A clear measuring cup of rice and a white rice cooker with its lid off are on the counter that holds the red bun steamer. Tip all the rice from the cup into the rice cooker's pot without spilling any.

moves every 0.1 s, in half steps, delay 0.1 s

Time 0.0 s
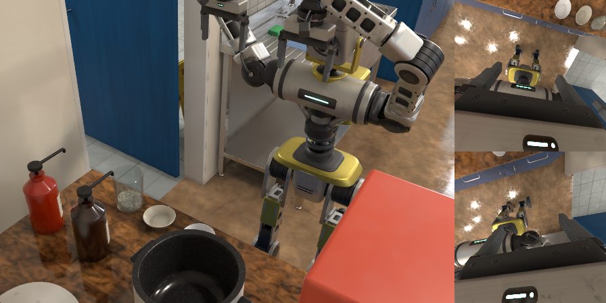C536 R505636565500600500415500552110e495615627 L554632518500600500415500552110e613611496

hold
R496504498
R491508493498500502500
R480520484494500503500
R469532475491500505500
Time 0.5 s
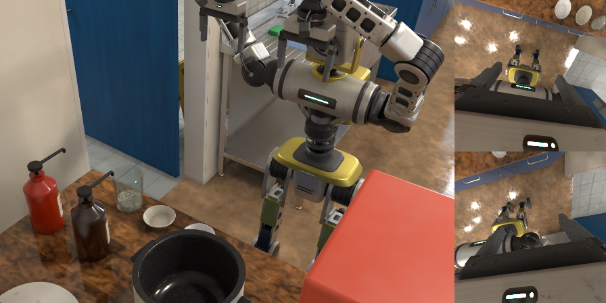C536 R503637564499600499415500552110e494616627 L554632518500600500415500552110e613611496

R455546465489500507500
R446558456485500510500
R439566451481500512500
R435572449479500512500
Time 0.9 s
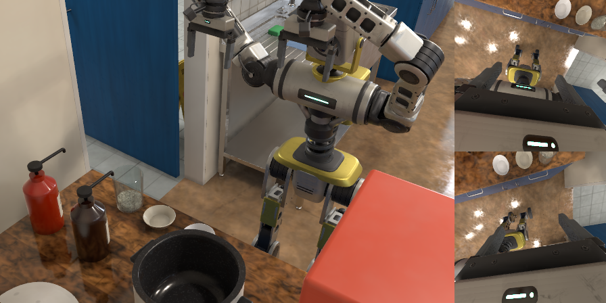C536 R493648556493599489415500552110e489620627 L554632518500600500415500552110e613611496

R435574453479500512500
R436574457478500514500
R436576461478500516500
R437580465476500516500
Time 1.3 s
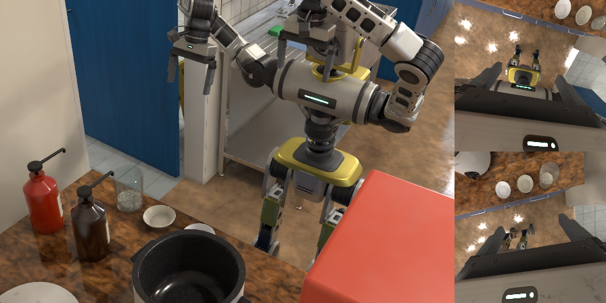C536 R480664546484595474415500552110e481630628 L554632518500600500415500552110e613611496

R437584471476500514500
R436586475474500515500
R444582482476500516500
R455574487476500514500
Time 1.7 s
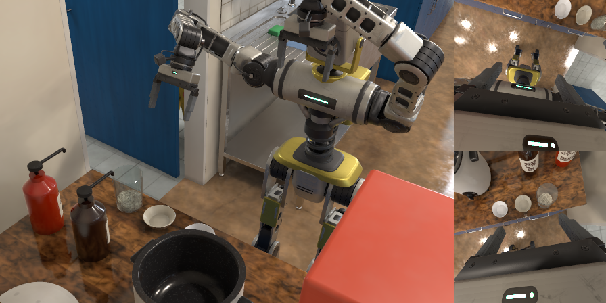C536 R466682540475587458415500552110e473649631 L554632518500600500415500552110e613611496

R463570492478500514500e491692493
R462578498476500516500e526694499 Le500500500
R457586509476500516500e563680517
R460588516474502515500
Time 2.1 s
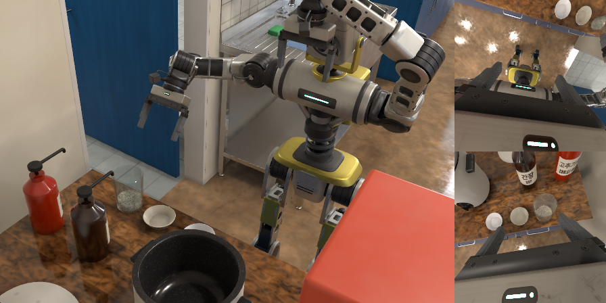C536 R458698539467576444414501551110e471687631 L554632518500600500415500552110e614611496

R466584520476502516500
R475570524480502514500e600574547
R484556522483502512500e579524555
R490540517489500509500e552504544
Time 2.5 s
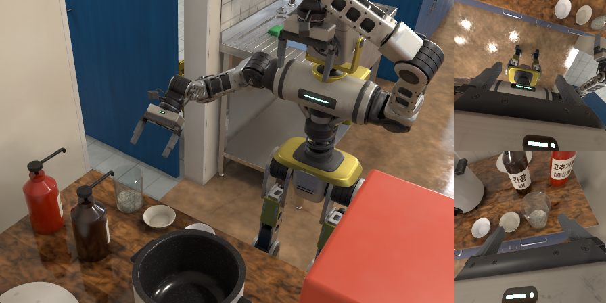C536 R451714543460562433414500552110e492714639 L554632518500600500415500552110e613611496

R495526512493500505500e531500525
R497512506e515500512
Re506500505
hold
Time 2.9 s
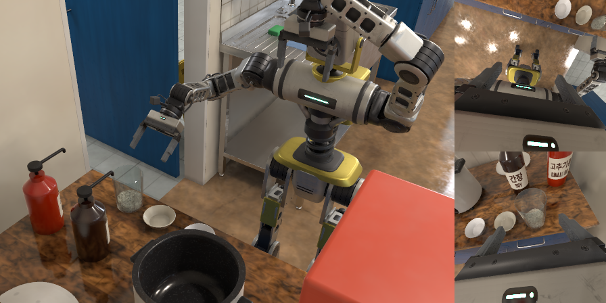C536 R450719545457557430414500552110e500714645 L554632518500600500415500552110e613611496

hold
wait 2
R497506492e492494499
R490514483e480484500
R479524470e460468498
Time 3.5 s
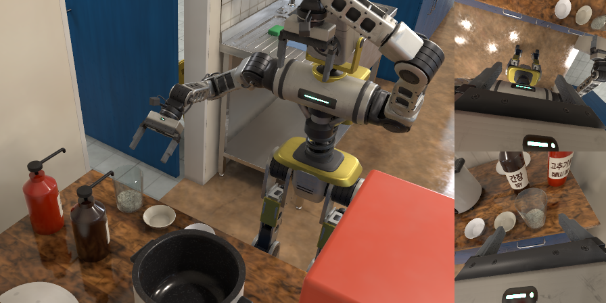C536 R450720544458557430414500552110e499714645 L554632518500600500415500552110e613611496

R472534459e445456492
R467538450e436448481
R465538448e439460467
R467536450
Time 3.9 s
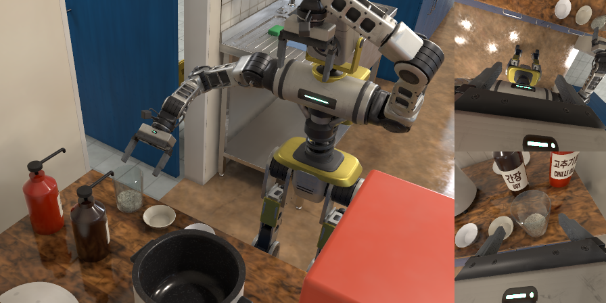C536 R445726536458558430414500552110e488705643 L554632518500600500415500552110e613611496

R470534457
R476528465
R481522472
R486518478
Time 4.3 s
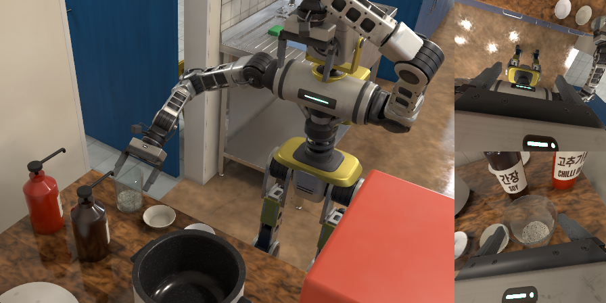C536 R438734526457558430414500552110e481704635 L554632518500600500415500552110e613611496

R490512485
R495506491
R498502498
hold
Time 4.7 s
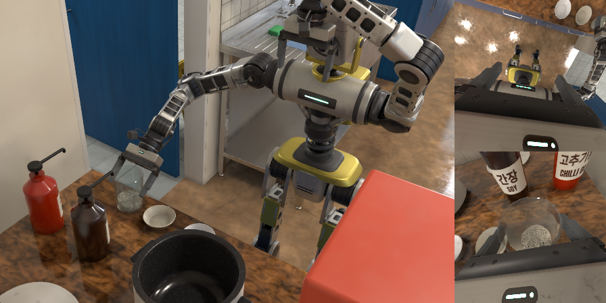C536 R436736523458558430414500552110e479706631 L554632518500600500415500552110e613611496

hold
R500500500500500500460
R500500500500500500460
R500500500500500500460
R500500500500500500490
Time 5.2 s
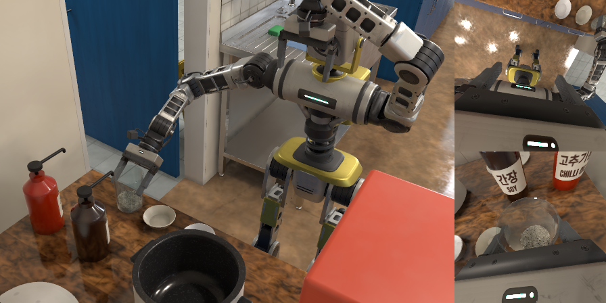C536 R436736523457557430414500552088e479706631 L554632518500600500415500552110e613611496

R500500500500500500490
R500500500500500500490
R500498500
R500490500
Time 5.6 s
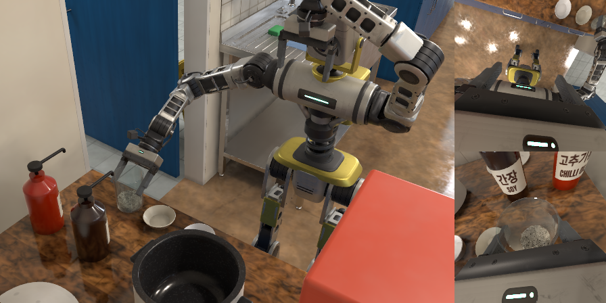C536 R436736523457557430414500552088e479706631 L554632518500600500415500552110e613611496

R500476500
R498460498
R500444500
R504432500
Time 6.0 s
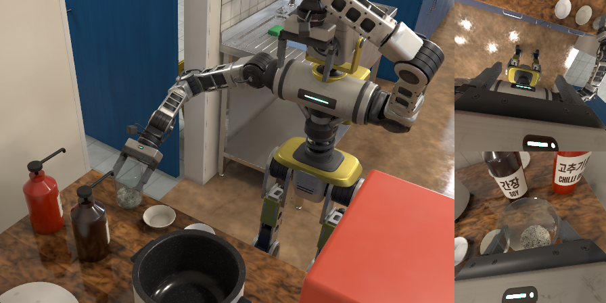C536 R436730523458558430415500552088e478703631 L554632518500600500415500552110e613611496

R506432499
R507440495498498498500
R507456493e489482493
R505472492
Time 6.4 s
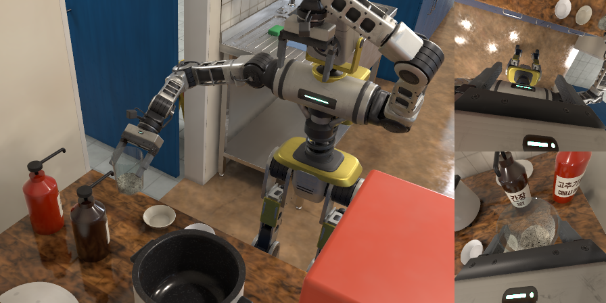C536 R437717523459558430414501551088e474695632 L554632518500600500415500552110e613611496

R503484494
hold
hold
hold
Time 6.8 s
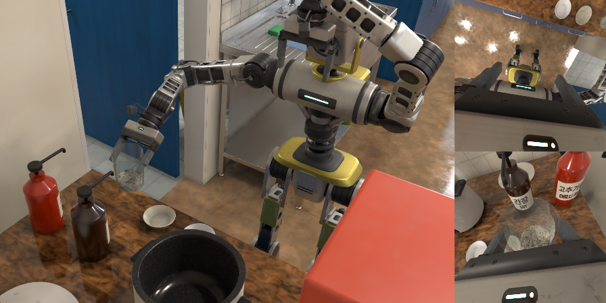C536 R438714522459558429414501551088e473694630 L554632518500600500415500552110e613611496

R502494498
R507484495500498498500
R515470488500496496500
R524458480503496494500
R536450468501494492500
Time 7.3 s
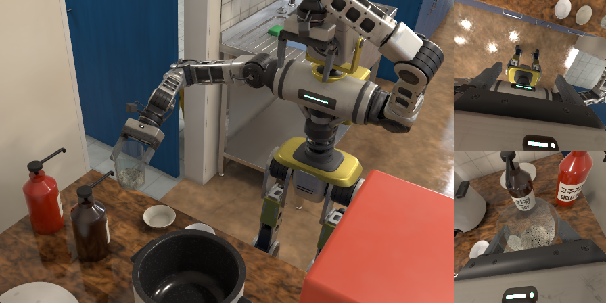C536 R439711520461558429413502550088e472692629 L554632518500600500415500552110e613611496

R547446457501492490500e480514442
R560450444501488486500e483536418
R571452433500486484500
R578452428500486484500
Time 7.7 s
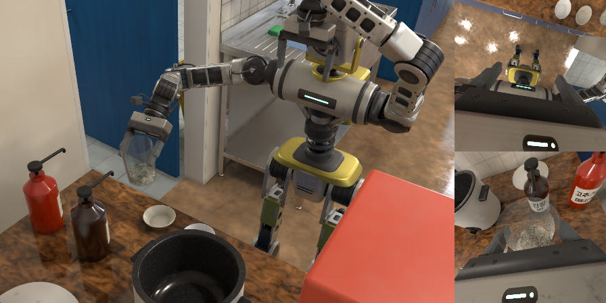C536 R449701512469563428411508545088e468694618 L554632518500600500415500552110e613611496

R580452428502486484500
R578456426502486482500
R579462424500486480500
R579468420500488480500e514500389
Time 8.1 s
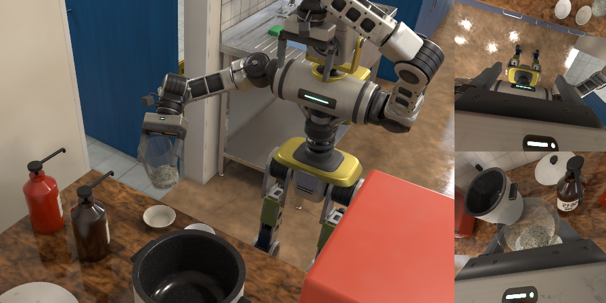C536 R464692499483566427409517537088e466697594 L554632518500600500415500552110e613611496

R579474418502490480500e522496390
R577478416502490478500e529490395
R574478413501492476500
R572480413501492474500
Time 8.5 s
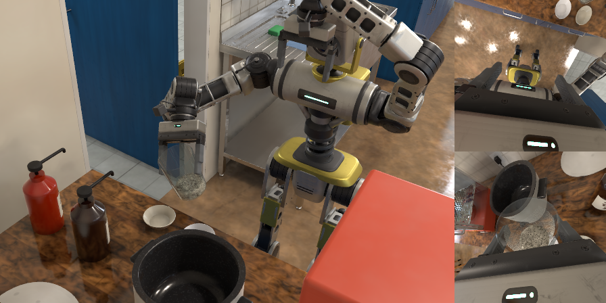C536 R482686479502569428410532529088e470696571 L554632518500600500415500552110e613611496

R569484415503494472500
R568492413503496470500
R568498409503498468500e554486423
R560500410506500466500e558482428
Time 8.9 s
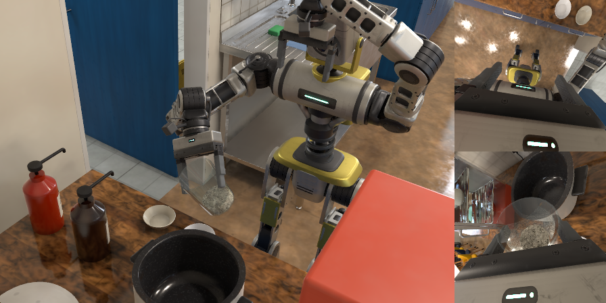C536 R498683460519569430417549526088e479692553 L554632518500600500415500552110e613611496

R552500413506504464500e557478438
R543502420506506464500e554476447
R536506425504508462500
R527510435504510462500
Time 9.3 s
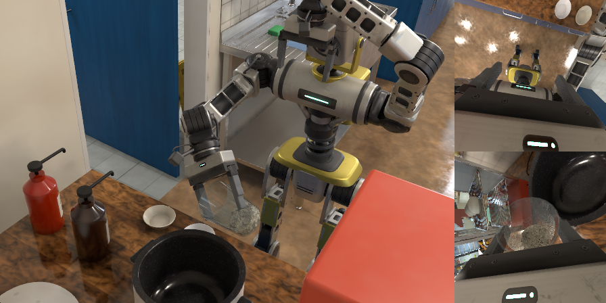C536 R509683444533566433430565529088e491687539 L554632518500600500415500552110e613611496

R516514441506512462500
R509512451506514464500
R503510456504514464500
R496502465502514464500
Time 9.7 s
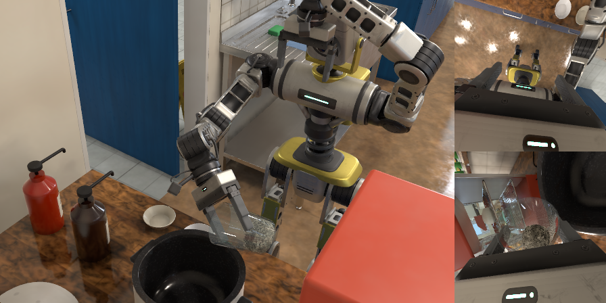C536 R515686430546559434452579537088e501681532 L554632518500600500415500552110e613611496

R489494475502514466500
R486490482501514468500
R485488486501512470500
R487488491501510472500
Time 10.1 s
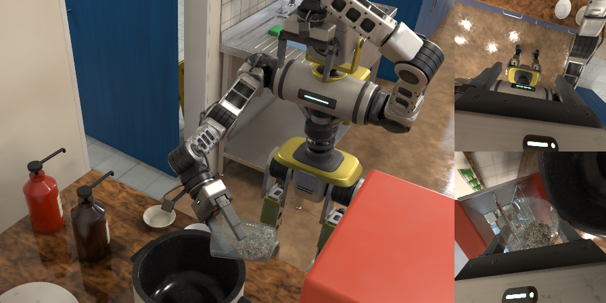C536 R514686423553548430477587543088e504677529 L554632518500600500415500552110e613611496

R489490493501510474500
R489490493499510476500
R488492495498508478500
R490492495499508476500
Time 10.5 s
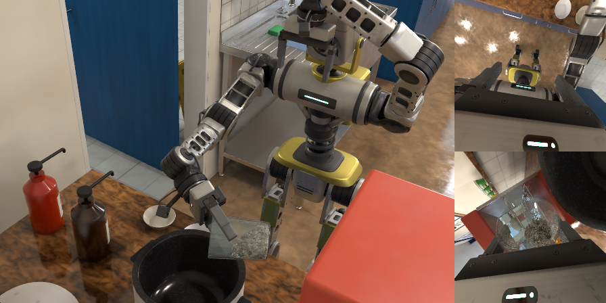C536 R512683421556538426498590544088e504677529 L554632518500600500415500552110e613611496

R488492495499508476500
R490492495498508478500
R490492495498508478500
R490492495498510478500
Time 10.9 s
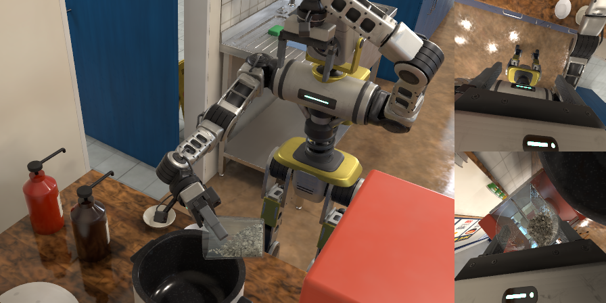C536 R509682420557526422518589543088e504678530 L554632518500600500415500552110e613611496

R488494495498508478500
R488494495496508477500
R490494497494508477500
R488496497496510477500
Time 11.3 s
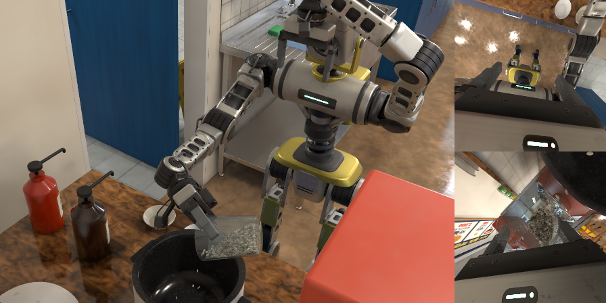C536 R507680419555517418533585540088e503682530 L554632518500600500415500552110e613611496

R486492499496508477500
R486492499494508477500
R488496501494508477500
R488498501494508479500
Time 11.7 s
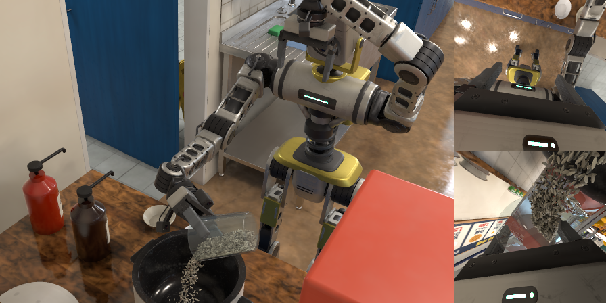C536 R504679418551504414551579534088e503687531 L554632518500600500415500552110e613611496

R486498499494508479500
R488498499494508479500
R490498499496508481500
R492500499497504488500
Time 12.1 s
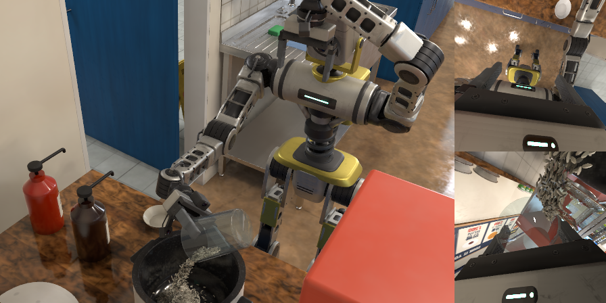C536 R502679418547494412563572529088e505693532 L554632518500600500415500552110e613611496

R494498499497502494500
R498498500498502496500
R500500500
hold
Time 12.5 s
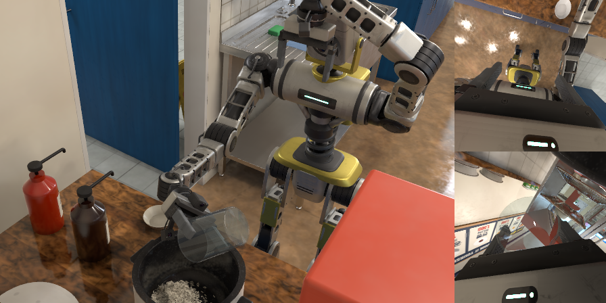C536 R500678418543488410570567525087e505694533 L554632518500600500415500552110e613611496

hold
hold
hold
hold
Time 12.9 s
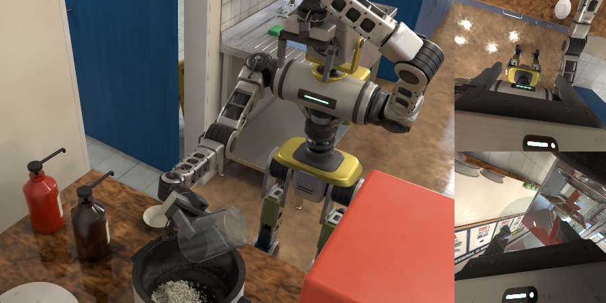C536 R500679418543488410570566525087e505695533 L554632518500600500415500552110e613611496

R502500500502498504500
R504500500503496508500
R508500503504494517500
R514500503505492525500
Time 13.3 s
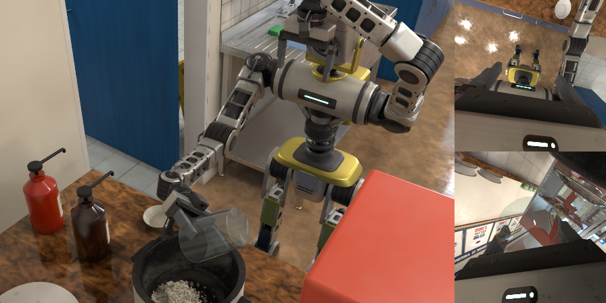C536 R501679418544491411568568527087e505693533 L554632518500600500415500552110e613611496

R520502502507488531500
R522506502509486533500
R522508504508486535500
R519508506506486535500
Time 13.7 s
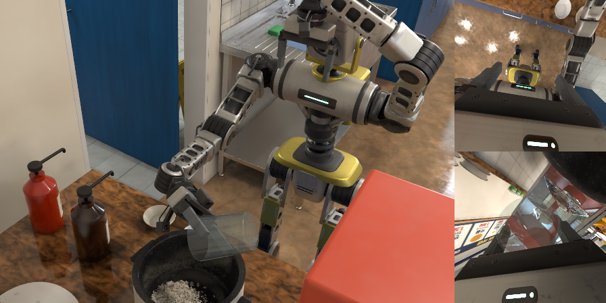C536 R505680419553507415547581536087e503687532 L554632518500600500415500552110e613611496

R519508506504486535500
R521508506504486537500
R519510506504488537500
R517510508504488537500
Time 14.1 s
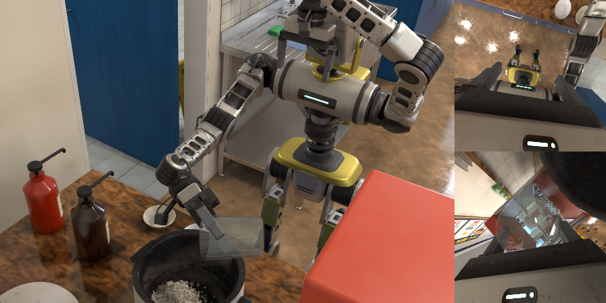C536 R509682420556525421520589542087e503680530 L554632518500600500415500552110e613611496

R517512510502486534500
R515512510500486534500
R515514510500486536500
R515514512500486536500e508504499
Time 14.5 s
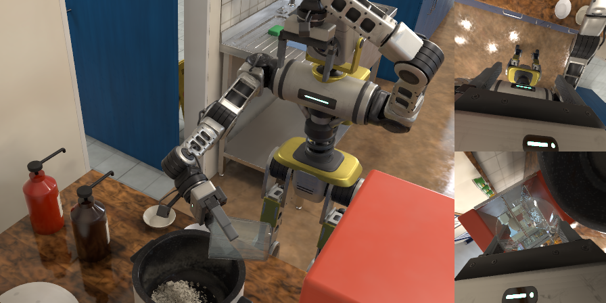C536 R512684422556539426495590544087e504676529 L554632518500600500415500552110e613611496

R512512517498486536500
R510510523496486536500
R505504531496488536500
R500496538496488534500
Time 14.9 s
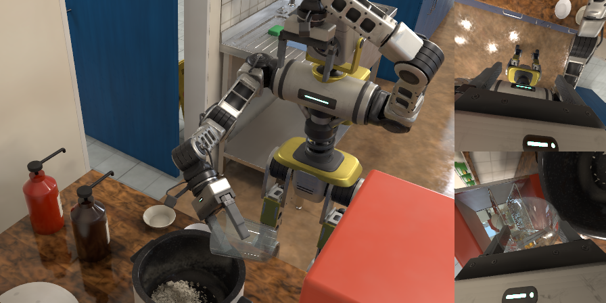C536 R515687426549554431463584540087e503679530 L554632518500600500415500552110e613611496

R491488547494486534500
R482484556494488536500
R473484565494490536500
R468486575494492536500
